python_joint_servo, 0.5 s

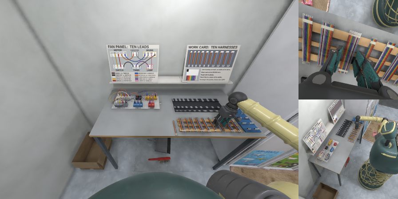R joints 124 115 59 121 -102 -97 -152, 401 -667 30, 0 0 -100, 33 95 0, 40. Torso joints 581. Base. Head -18 40. Camera 130 -26 639, 73 -24 -64, -31 -95 0
arm.servo_j([2.169, 2.001, 1.027, 2.107, -1.772, -1.699, -2.650])
arm.gripper.move(0.040)
torso.move(0.581)
base.move(0.000, 0.000, 0.000)
head.move(-0.315, 0.699)

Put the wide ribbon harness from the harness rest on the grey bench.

arm.servo_j([2.166, 2.000, 1.020, 2.101, -1.771, -1.695, -2.653])
arm.gripper.move(0.020)
